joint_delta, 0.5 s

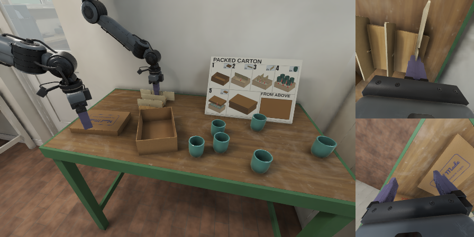R joints -26 13 -16 98 -12 -69 -16, 228 -199 132, 0 0 -100, -73 69 0, 94. L joints -1 0 -2 60 0 -60 1, 361 235 51, 0 0 -100, 2 100 0, 2. Torso joints 786. Base. Camera 703 -621 484, -20 80 -57, 97 23 -2

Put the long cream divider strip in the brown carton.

L433503499699500368501498
